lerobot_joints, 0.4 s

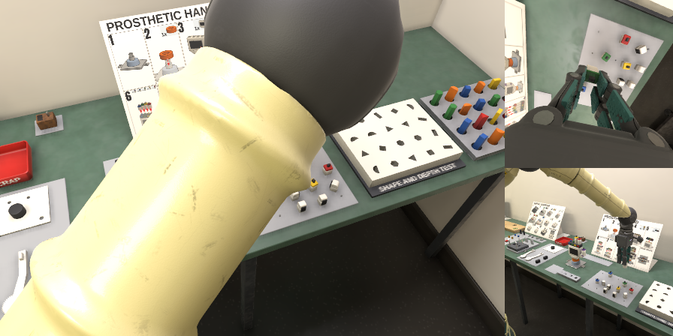R joints 135 38 0 78 -32 -55 -116, 791 -625 133, 0 0 -100, -96 -30 0, 20. Torso joints 606. Base. Camera 185 -496 751, 62 -5 -78, -6 -100 2
{"j1.pos": 134.9, "j2.pos": 37.7, "j3.pos": -0.1, "j4.pos": 77.7, "j5.pos": -31.7, "j6.pos": -54.8, "j7.pos": -116.4, "grip.pos": 18, "t1.pos": 605.6, "forward.pos": 0.0, "left.pos": 0.0, "turn_left.pos": 0.0}

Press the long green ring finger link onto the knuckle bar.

{"j1.pos": 142.4, "j2.pos": 32.8, "j3.pos": -1.3, "j4.pos": 89.1, "j5.pos": -31.4, "j6.pos": -52.6, "j7.pos": -109.3, "grip.pos": 9, "t1.pos": 605.6, "forward.pos": 0.0, "left.pos": 0.0, "turn_left.pos": 0.0}
